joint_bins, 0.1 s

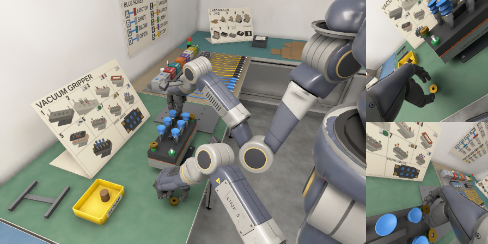R joints -34 30 46 103 -34 -86 13, 513 -273 936, 0 0 -100, 80 -60 0, 17, tips 15 29 124, 23 60 125, 7 63 126, -10 40 61, -21 40 55. L joints -108 4 67 107 -27 -79 38, 390 14 843, 0 0 -100, -100 0 0, 36, tips 16 -21 124, 24 -72 126, 6 -73 125, -10 -40 66, -21 -39 60. Torso joints 615. Base. Camera 194 401 1411, 32 -75 -57, -92 -40 0

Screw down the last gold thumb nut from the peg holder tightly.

128 128 128 128 128 128 128 7 128 128 128 128 128 128 128 128 128 128 128 128 128 128 128 128 128 128 128 128 128 128 97 128 128 128 128 128 128 128 128 128 128 128 128 128 128 128 128 128 128 128
